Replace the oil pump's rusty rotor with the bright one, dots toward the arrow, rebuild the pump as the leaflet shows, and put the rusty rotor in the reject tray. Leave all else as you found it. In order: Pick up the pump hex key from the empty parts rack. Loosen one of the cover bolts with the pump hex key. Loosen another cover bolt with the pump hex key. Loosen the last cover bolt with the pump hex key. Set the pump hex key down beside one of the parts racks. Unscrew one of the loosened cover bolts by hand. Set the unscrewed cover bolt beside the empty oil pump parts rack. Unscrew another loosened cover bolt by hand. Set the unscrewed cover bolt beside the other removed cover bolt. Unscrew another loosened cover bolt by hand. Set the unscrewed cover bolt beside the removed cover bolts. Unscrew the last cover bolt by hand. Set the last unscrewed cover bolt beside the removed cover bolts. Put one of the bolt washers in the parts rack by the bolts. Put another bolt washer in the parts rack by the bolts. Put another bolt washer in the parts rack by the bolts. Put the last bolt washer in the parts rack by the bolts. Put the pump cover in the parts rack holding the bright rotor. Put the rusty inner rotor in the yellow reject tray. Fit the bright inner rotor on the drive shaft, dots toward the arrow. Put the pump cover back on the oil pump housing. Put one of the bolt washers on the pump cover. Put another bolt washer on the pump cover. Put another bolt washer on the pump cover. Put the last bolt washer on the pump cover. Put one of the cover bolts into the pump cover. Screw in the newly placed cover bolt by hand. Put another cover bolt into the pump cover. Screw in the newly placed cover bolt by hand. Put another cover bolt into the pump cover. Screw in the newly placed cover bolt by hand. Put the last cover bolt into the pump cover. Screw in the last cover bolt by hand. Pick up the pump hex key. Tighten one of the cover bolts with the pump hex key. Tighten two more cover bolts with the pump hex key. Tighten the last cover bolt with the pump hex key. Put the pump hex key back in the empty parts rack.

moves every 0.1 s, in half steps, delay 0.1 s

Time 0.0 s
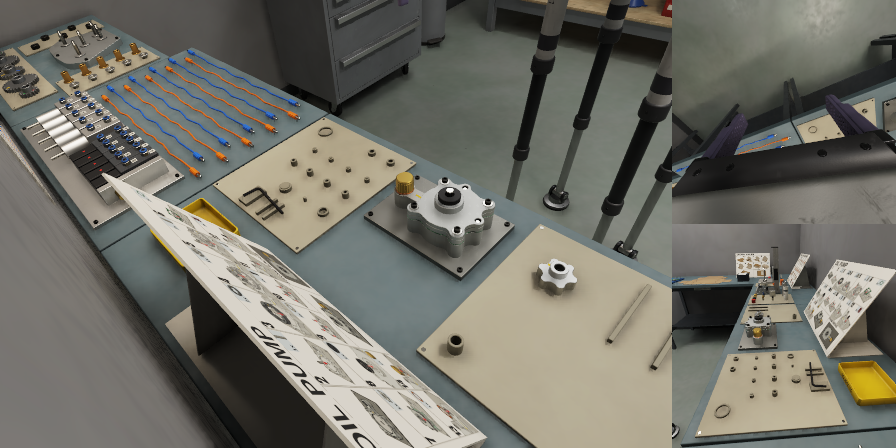C545 R516582493500600500552500414110e563552564

hold
B504501500
B513504500
B526508500
B539511500
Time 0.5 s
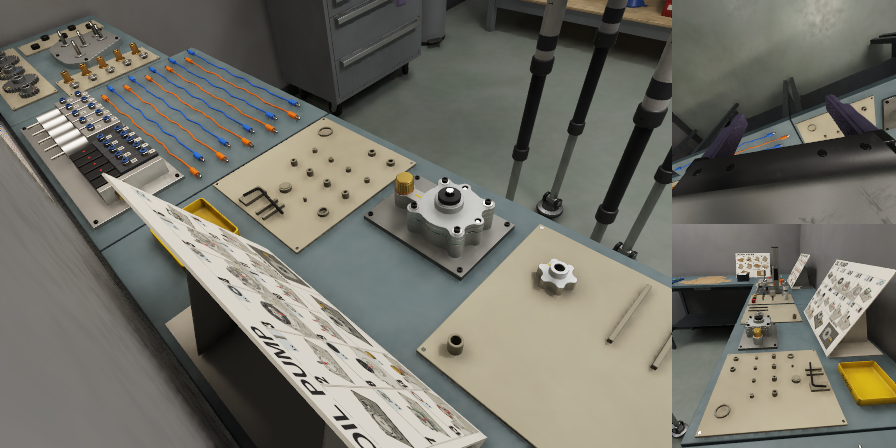C545 R514581491500600500552500414110e562552563

B549514500
B555516500
B558517500
B559517500
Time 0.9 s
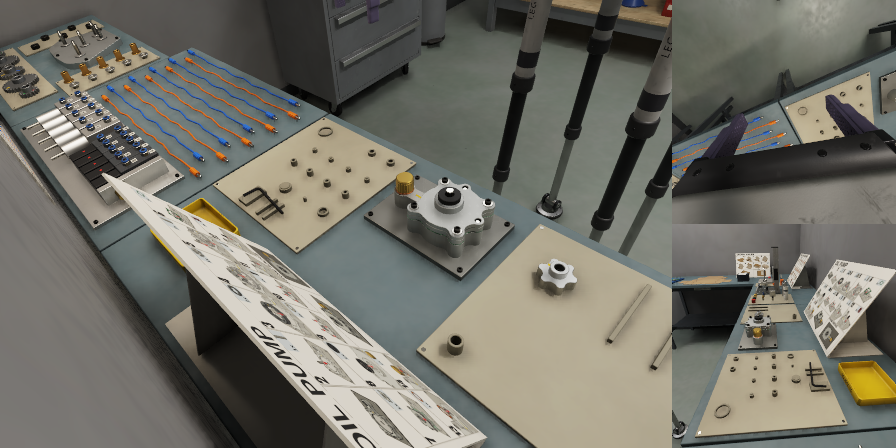C545 R498582474500600500552500414110e548552547

B557517500
B551515500
B542513500
B532509500
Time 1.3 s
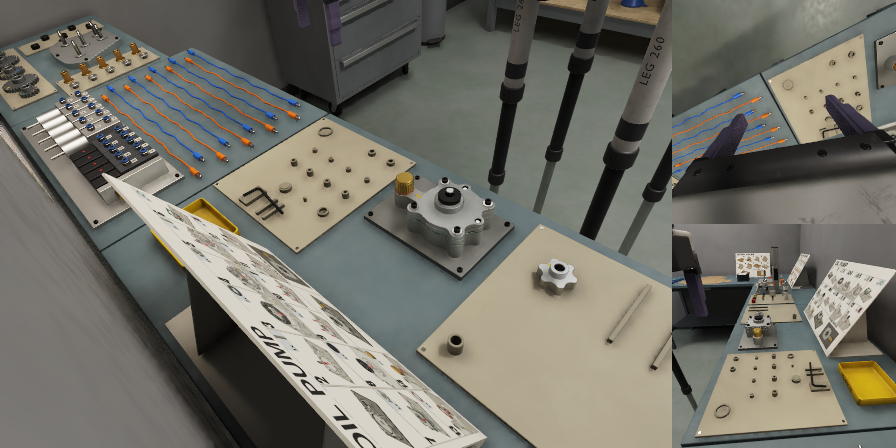C545 R481582455500600500552500414110e530552528

B520506500
hold
hold
hold
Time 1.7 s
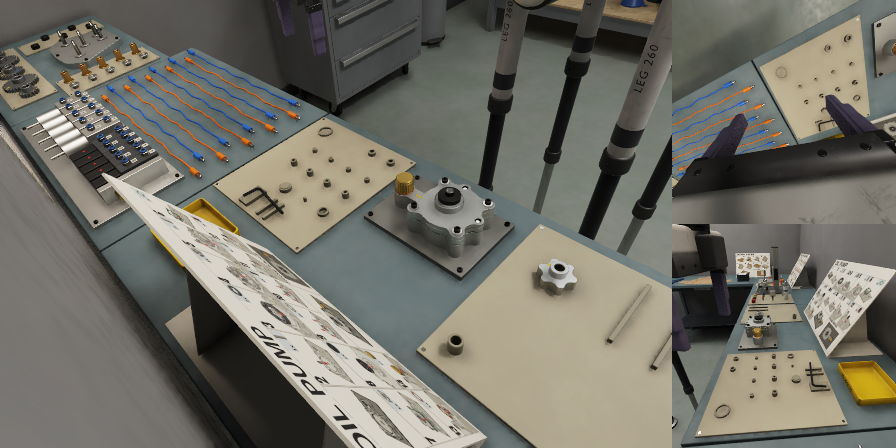C545 R476582450500600500552500414110e523552521

hold
hold
hold
hold
hold
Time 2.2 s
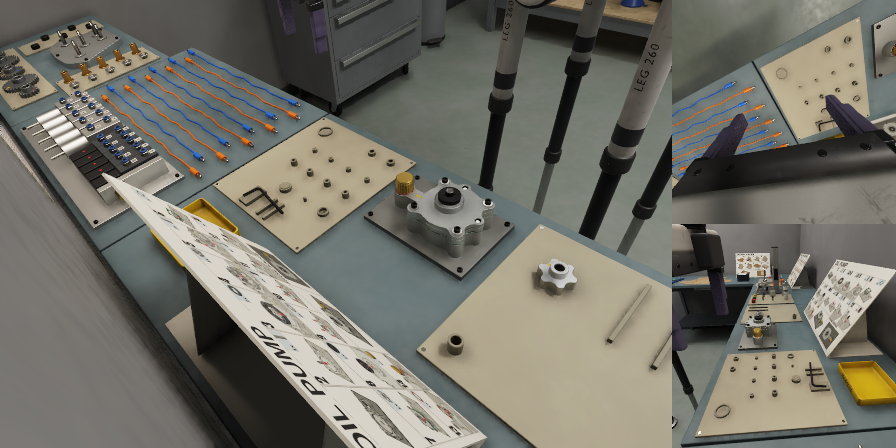C545 R476582450500600500552500414110e524552521

hold
hold
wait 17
R496510492500506498460e500482496
R491520482502514494460e498464490
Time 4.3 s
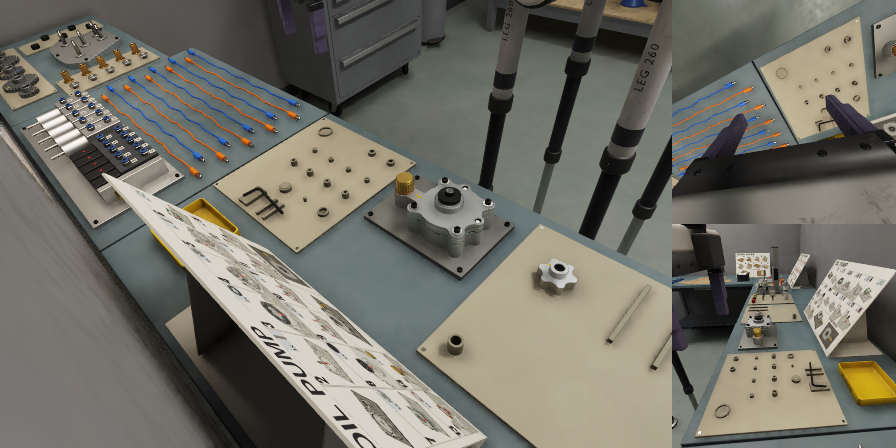C545 R476582450500600500552500414110e524552521

R487532472502522492460e489450480
R483540465502526490500e479464473
R479546461502530490500
R478550457502532488460
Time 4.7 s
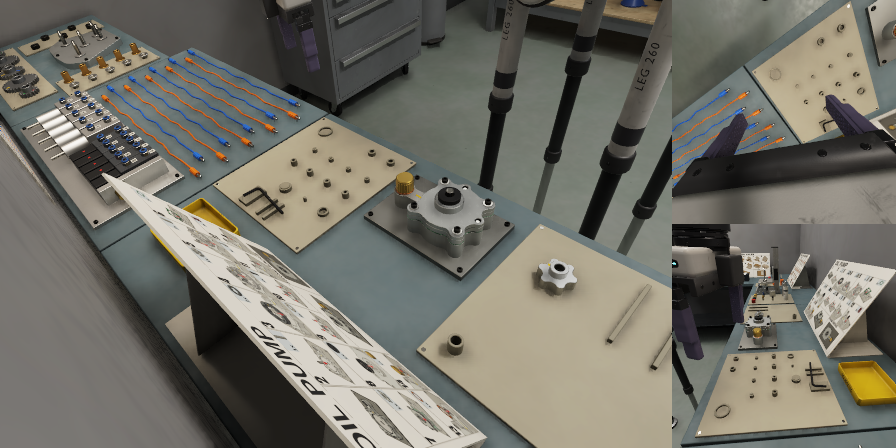C545 R473588444506600501538499408108e521544517

R478548457502534488467
R480550457502534488500
R480550455502532488500
R482548455504532490500
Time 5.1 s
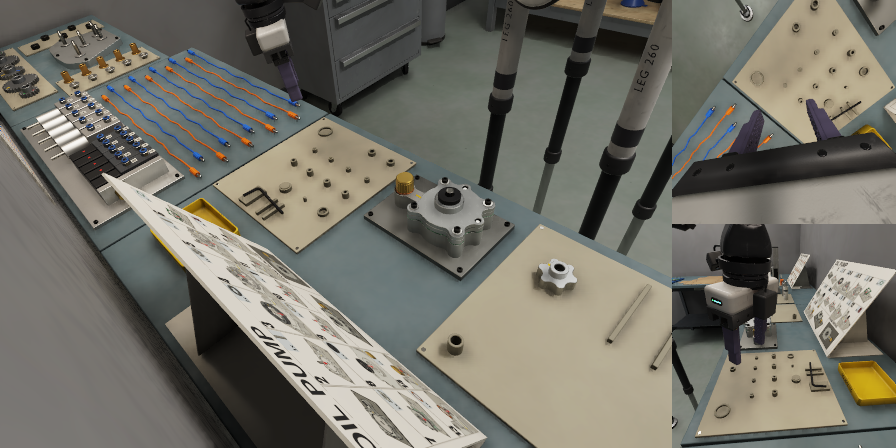C545 R469599435516599500514498401060e512547508

R484542459504530490500
R485536463502526492500
R487530470500520494500
R491522480500514496500
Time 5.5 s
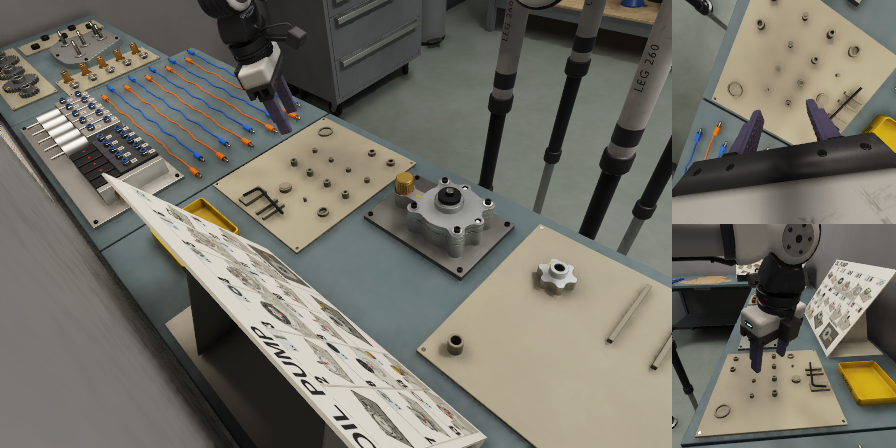C545 R465608426523597498491500400060e505552500

R496512490
hold
R500500500500500500500
hold
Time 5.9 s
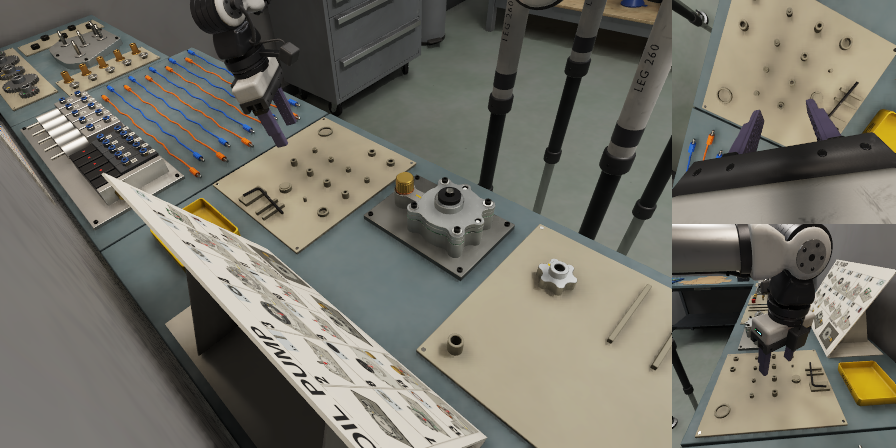C545 R464611423525597496485500401060e503554498

R500500498500500498470
R498500496498504496500
R496504492496510494500
R494506488494518490500
R491508482491522486500
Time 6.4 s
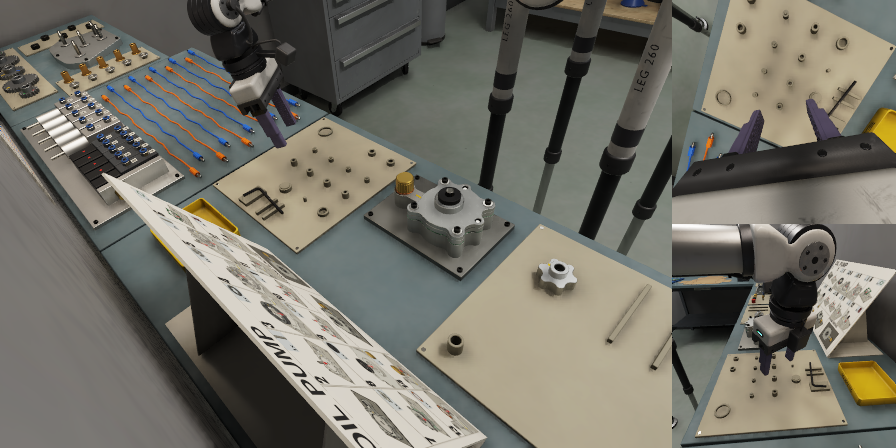C545 R463612422528596494481499402060e503555497

R487508480491526486500
R487510478491526484500
R487510478489526484500
R487510478489528484500
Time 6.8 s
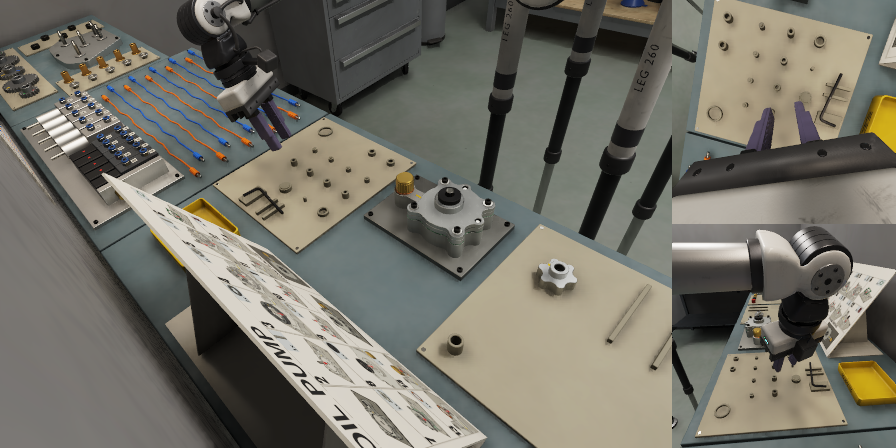C545 R461613418536592482463496407030e501560495

R487508478489528484500
R487508478489526484500
R487506478489526484500
R487506478489526484500
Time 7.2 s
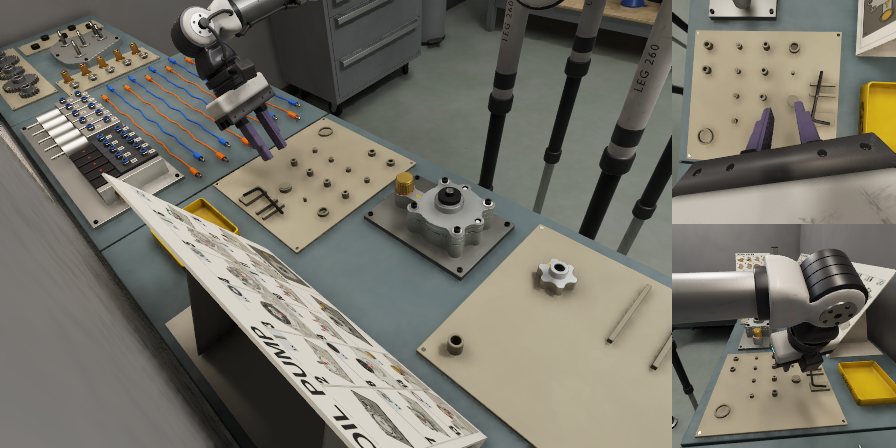C545 R458615413541585467445495417030e500565494

R485506479491528484500
R485508479491528484500
R487508478489524486500
R487506482492520488500
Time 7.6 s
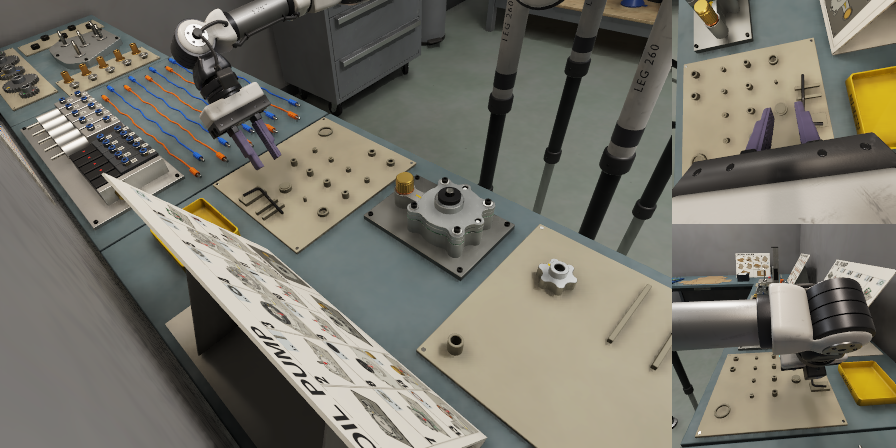C545 R455617408543577453428498430030e500571493

R489502486494516490500
R494502490496512494500
R498502496498506496500
hold
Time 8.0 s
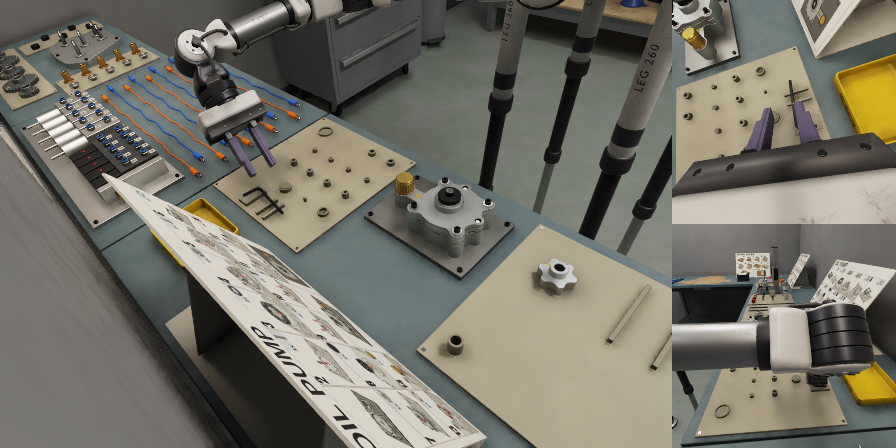C545 R453618405542571444420500440030e500574493

hold
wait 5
R502502500500500500490
R500506496500502500500
R500510494
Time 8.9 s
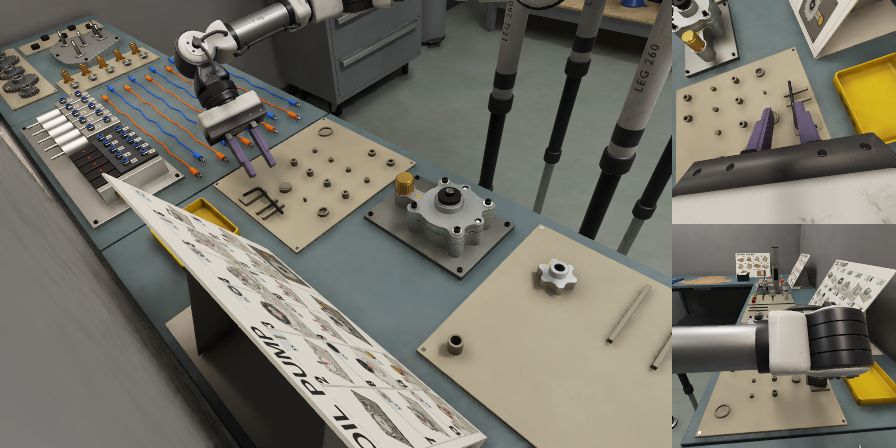C545 R453618405542571443420500441030e501575493

R500510494
R500510494500502500500
R500510494
R500510496
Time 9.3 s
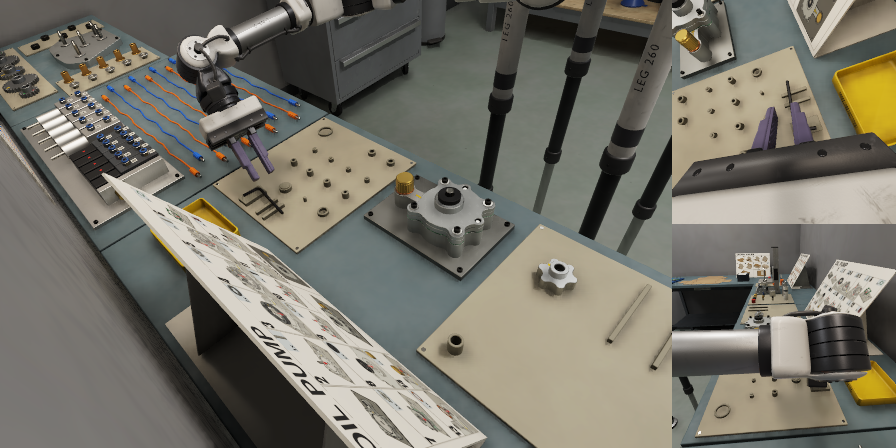C545 R453620404541571443419500442020e501576493

R500510494500502502500e500496500
R500510494
R500508494
R500510494500502500500
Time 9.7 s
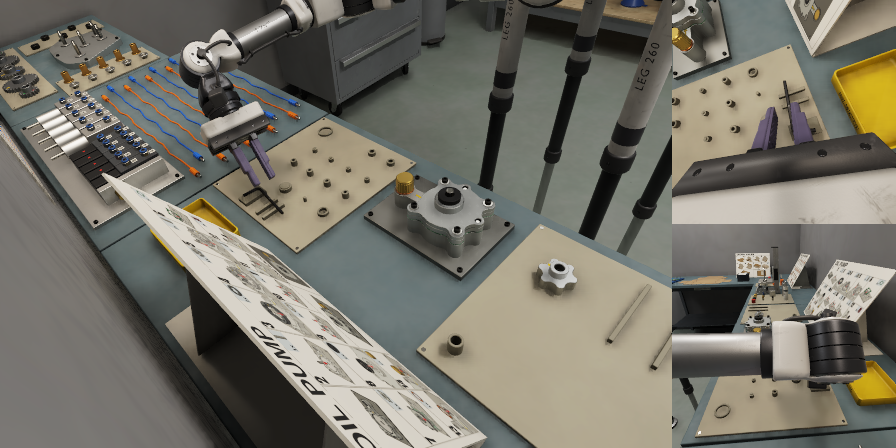C545 R453622403540571442418500443020e501576492

R500510494
R500512496
R500512496
R500512496500502500500
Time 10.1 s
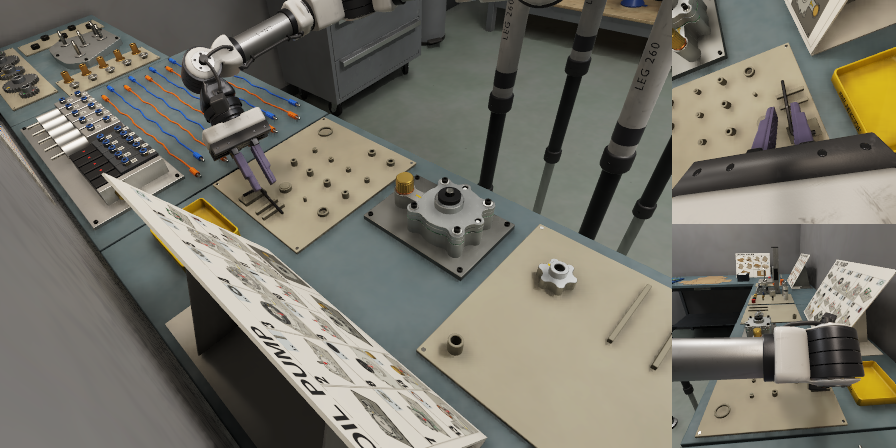C545 R453624402540571442418500443020e500577492

R500510496
R500510498
R500512498
R500512498
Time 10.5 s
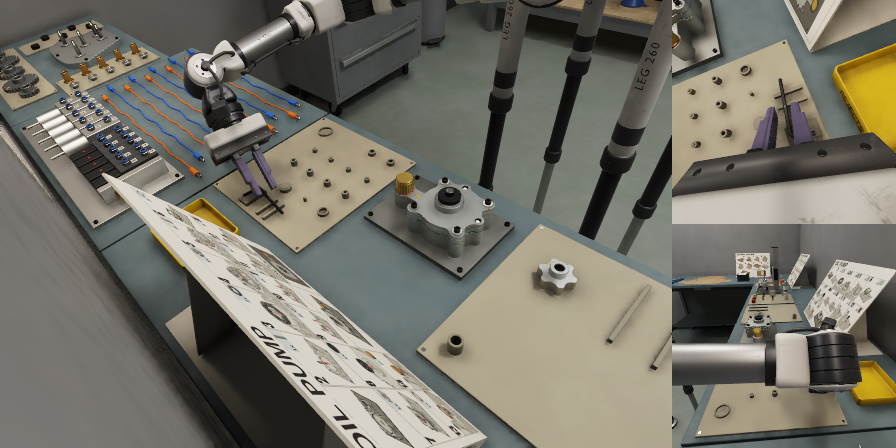C545 R453627401539571442417500444020e500578491

R500510498
R500510498
R500508500
R500504500
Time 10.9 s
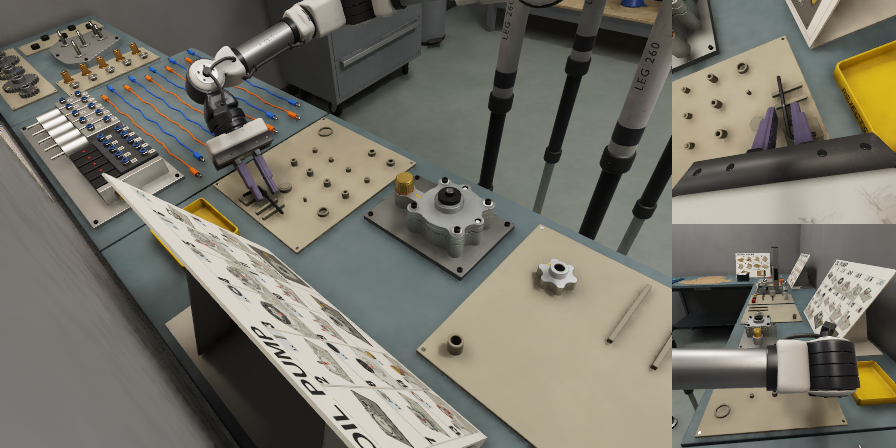C545 R453629400539571441417500444020e500580491

hold
hold
R500500500500500500480
hold
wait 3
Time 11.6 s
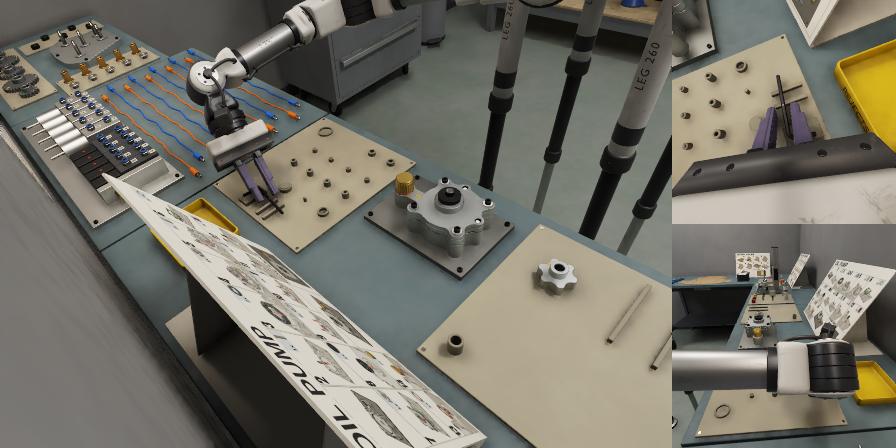C545 R453630400539571441417500444014e501580491

hold
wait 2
R500490500
R500480500
R500470500
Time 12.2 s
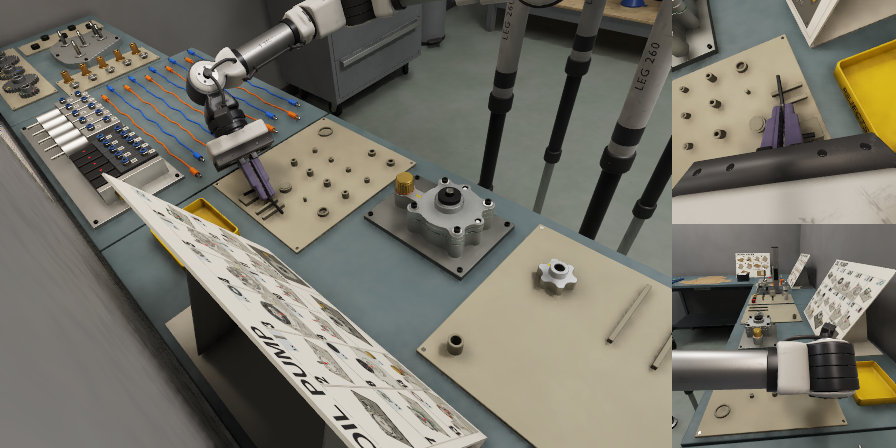C545 R453629400539571441417500444005e501579491

R500464500
R502468500
R502478500
R500488502
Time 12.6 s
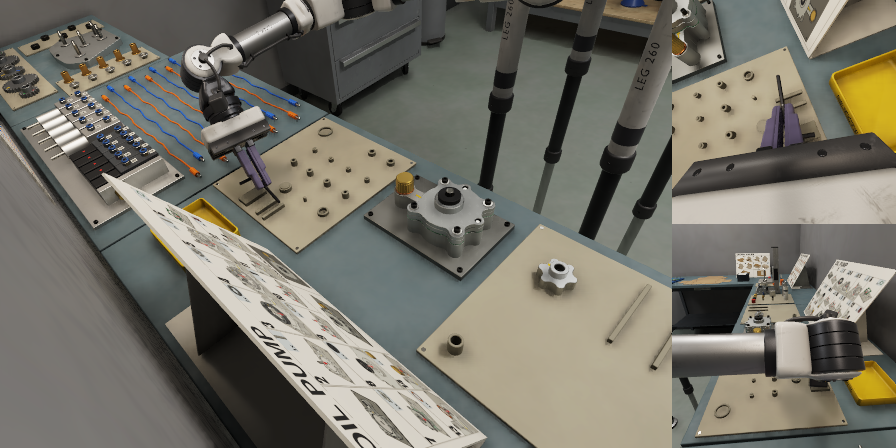C545 R453622400539571442417500444005e500576492

hold
hold
hold
R500498502504498504500
